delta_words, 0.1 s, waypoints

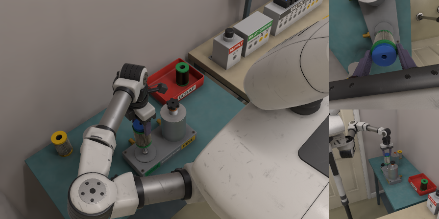R -112 886 651, 0 100 0, 65 0 -76, 54. Base. Camera 1091, -3 78 63, 100 4 0

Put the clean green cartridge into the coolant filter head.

R down 2 tipaway 0 close 10 B500500500
